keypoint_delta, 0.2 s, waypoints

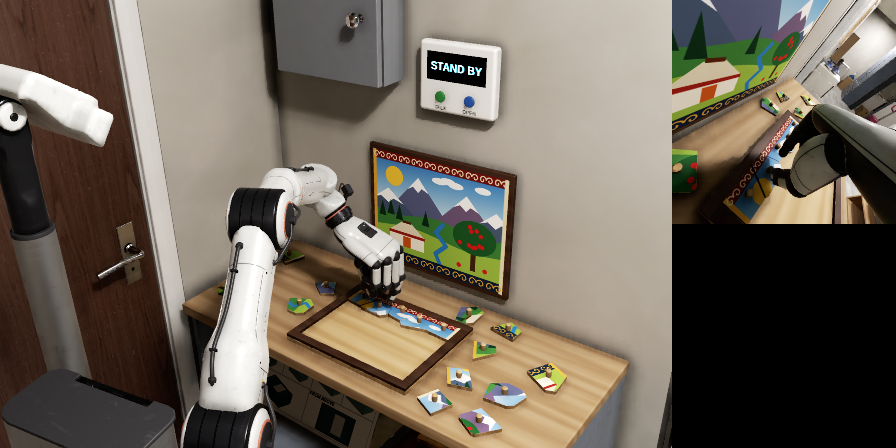R 65 890 1428, 5 100 -3, 87 -6 -48, 11, tips 21 43 177, 22 89 179, 9 62 97, -14 57 90, -31 56 81. Base. Camera 952, -2 45 90, 100 5 0

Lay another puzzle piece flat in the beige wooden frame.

R518486468503500496498501504t500500500i499500500m500498506r500500503l500500502 B500500500
